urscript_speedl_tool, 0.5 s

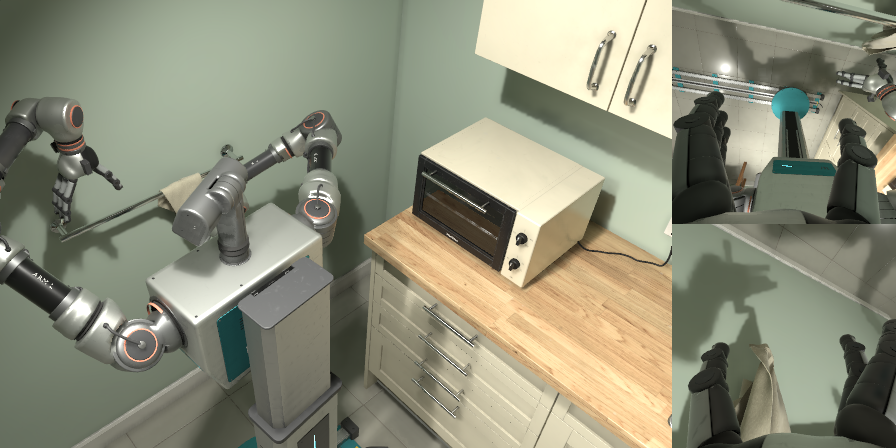R -392 1340 1396, -40 91 14, -32 0 -95, 126, tips 0 -75 145, 23 103 129, 0 73 147, -23 103 129. L -596 921 1128, 0 100 0, 69 0 73, 126, tips 0 76 145, 23 -74 147, 0 -74 147, -23 -74 147. Base. Camera 2214, 0 66 75, 100 0 0

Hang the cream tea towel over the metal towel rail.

speedl(in_tool([0.060, 0.042, -0.184, -0.01, 0.23, 0.02]), a=5) # right
rq_move(0) # right
set_thumb([0.000, 0.000, 0.000]) # right
set_index([0.000, 0.000, 0.000]) # right
set_middle([0.000, 0.000, 0.000]) # right
set_ring([0.000, 0.000, 0.000]) # right
speedl(in_tool([0.000, 0.000, 0.000, 0.00, 0.00, 0.00]), a=5) # left
rq_move(0) # left
set_thumb([0.000, 0.000, 0.000]) # left
set_index([0.000, 0.000, 0.000]) # left
set_middle([0.000, 0.000, 0.000]) # left
set_ring([0.000, 0.000, 0.000]) # left
set_base([0.000, 0.000, 0.000])
